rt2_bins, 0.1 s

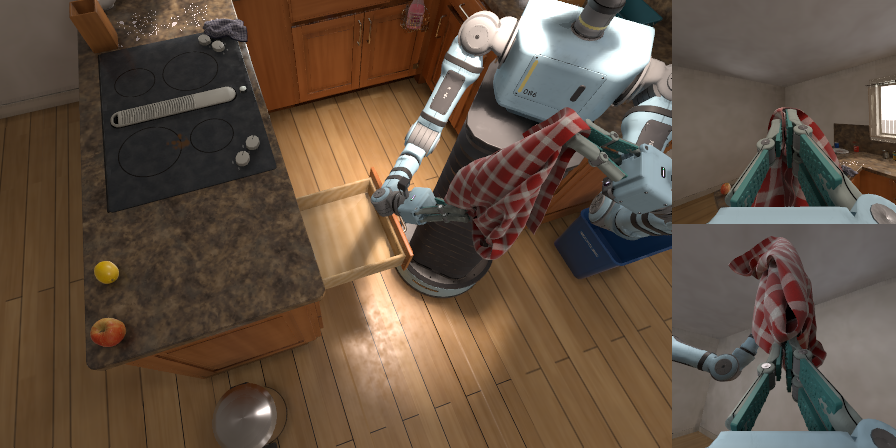R 463 -87 1265, 13 76 64, 99 -17 0, 3. L 467 -3 1556, 8 -94 34, -100 -9 0, 3. Camera 923 -159 1970, -39 -20 -90, -45 89 0

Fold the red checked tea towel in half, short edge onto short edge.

0 128 122 129 126 129 126 243 128 128 128 128 128 128 255
